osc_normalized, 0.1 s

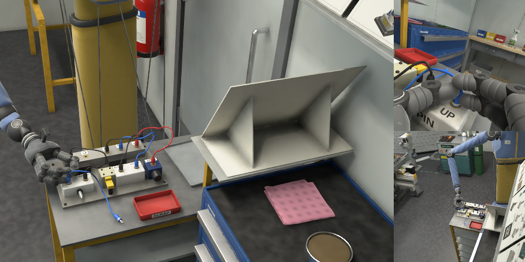R 771 -624 79, 97 19 -14, 21 -96 18, 0, tips 0 -12 161, 15 0 157, -15 11 162. Base. Camera 1937 -1088 1116, -63 52 -57, 60 80 6

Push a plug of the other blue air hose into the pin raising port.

[0.000, 0.000, 0.000, 0.000, 0.000, 0.000, 1.00, 0.000, -0.078, 0.028, 0.000, 0.057, 0.016, 0.000, 0.078, 0.022, 0.000, 0.000, 0.000]
